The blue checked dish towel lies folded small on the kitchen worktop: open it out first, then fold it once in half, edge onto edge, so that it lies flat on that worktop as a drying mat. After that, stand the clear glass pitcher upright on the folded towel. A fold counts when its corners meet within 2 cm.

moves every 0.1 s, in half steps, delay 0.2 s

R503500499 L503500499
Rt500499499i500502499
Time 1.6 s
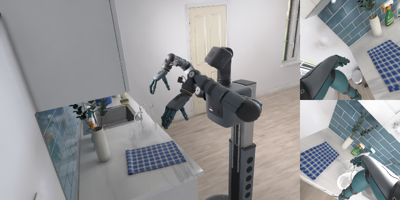C519 R504581535500600500406500465096t515488623i521606624m504606625r487607622l472604602e561557596 L515593440500600500594500534096t515512623i521394624m504394625r487393622l472396602e576570398

Rt500492497i500509496m500505498r500503499
Rt498485492i500518489m500512493r500509495l499505497
Rt500480488i500521486m500520487r500516490l499511492
R504498500t500484487i500515488m500515488r500517488l498518484
Rt498490491i500509491m500509492r500511491l499513487
Rt500496494m500506494r500507494
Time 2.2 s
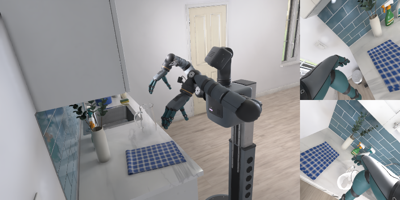C519 R504581535500600500406500465096t514474616i521620616m504618619r487615617l471609599e561557596 L515593440500600500594500534096t515512623i521394624m504394625r487393622l472396602e576570398

Rr500506495l499504495
Rt502500499i500500501m500501499r500502498l500502498
R498502504500506500500t501504505i500496504m500496504r500497503l501500500
R489508508500514500500i500495504r500495504l501499501
R481516515500522500500i500495504m500496504
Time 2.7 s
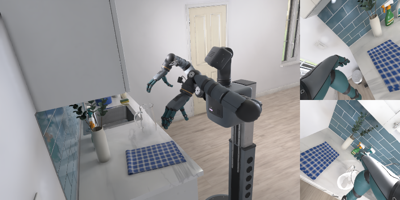C519 R504581535500600500406500465096t515464606i521629607m504629609r487630606l470622587e561557596 L515593440500600500594500534096t515512623i521394624m504394625r487393622l472396602e576570398

R474522523500530500500t500501500i500497502m500499500
R471522525502534501500t500505503i500495503m500498501
R469522524502534501500t500501500i500499500m500499500
R469522524499536502500t500503502i500498501m500498501
R469524524499536502500t500499499i500502498m500501500
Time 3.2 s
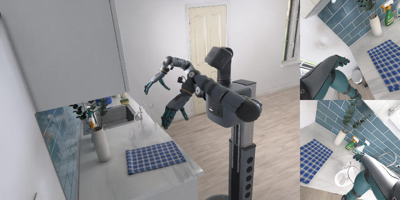C519 R497586540500600500401500487096t515469611i521623613m504625613r487625610l471621589e561556595 L515593440500600500594500534096t515512623i521394624m504394625r487393622l472396602e576570398

R469524524502536501500t500501500i500501500m500501500
R469522524502536501500t500499500i500502499
R468522526500534500500t500499500
R469522524499534502500
R469522524501536503500
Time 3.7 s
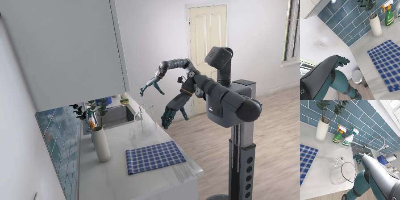C519 R488592547500600500402500522096t515470612i521623612m504624613r487625610l471621589e559551591 L515593440500600500594500534096t515512623i521394624m504394625r487393622l472396602e576570398

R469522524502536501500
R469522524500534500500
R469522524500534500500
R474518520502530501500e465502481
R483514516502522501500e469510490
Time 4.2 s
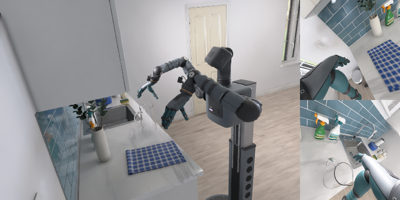C519 R479599554500600500415500552096t515469612i521624612m504624613r487625610l471621589e553547585 L515593440500600500594500534096t515512623i521394624m504394625r487393622l472396602e576570398

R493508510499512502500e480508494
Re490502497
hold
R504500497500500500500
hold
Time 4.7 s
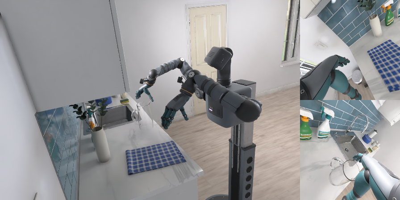C519 R474602558500600500425500566096t515469612i521624612m504624613r487625610l471621589e548548582 L515593440500600500594500534096t515512623i521394624m504394625r487393622l472396602e576570398

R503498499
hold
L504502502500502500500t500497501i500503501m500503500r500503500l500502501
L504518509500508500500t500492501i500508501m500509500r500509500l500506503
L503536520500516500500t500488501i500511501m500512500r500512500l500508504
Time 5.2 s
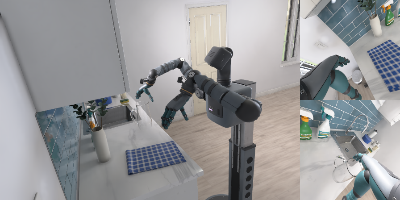C519 R474602558500600500425500566096t515469612i521624612m504624613r487625610l471621589e548547582 L515593440500600500594500534096t515512623i521394624m504394625r487393622l472396602e576570398

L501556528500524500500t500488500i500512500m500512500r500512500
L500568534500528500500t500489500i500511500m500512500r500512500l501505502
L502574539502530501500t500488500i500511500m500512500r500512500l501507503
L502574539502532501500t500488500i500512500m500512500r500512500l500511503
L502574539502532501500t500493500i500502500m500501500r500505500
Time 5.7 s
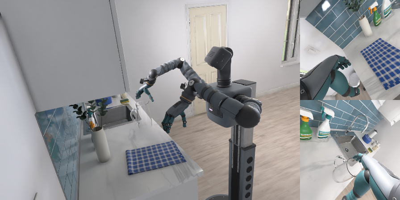C519 R474602558500600500425500566096t515469612i521624612m504624613r487625610l471621589e547547582 L514605446501600500598499518073t515497624i521410625m504409625r488409622l472404607e575576397

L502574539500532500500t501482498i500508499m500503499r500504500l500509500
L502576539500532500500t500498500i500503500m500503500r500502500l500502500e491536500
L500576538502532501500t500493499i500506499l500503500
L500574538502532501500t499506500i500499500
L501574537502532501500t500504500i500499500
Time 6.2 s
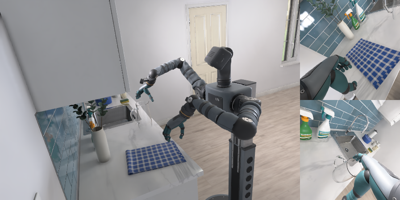C519 R474602558500600500425500566096t515469612i521624612m504624613r487625610l471621589e548548582 L514625457501600500599499488043t516479624i521422625m504419625r488420622l472418609e572587396

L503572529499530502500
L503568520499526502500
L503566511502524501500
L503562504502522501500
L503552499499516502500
